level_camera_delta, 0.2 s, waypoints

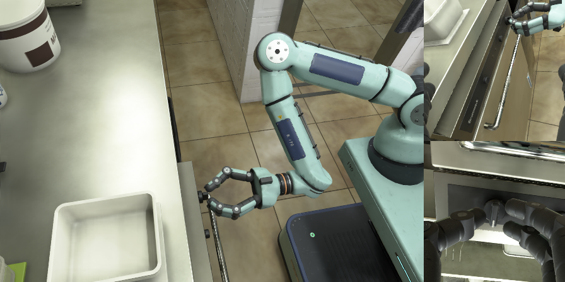R 21 743 359, -98 0 -18, 18 7 -98, 21, tips 0 -22 175, 15 22 177, -15 22 177. L 166 587 35, -58 48 66, 82 33 48, 152, tips 0 92 177, 15 -91 178, -15 -91 178. Camera 1575, 2 81 58, 100 -2 0

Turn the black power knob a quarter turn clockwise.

R494499499500500499498t500500502i500499502m500499502 L500500500
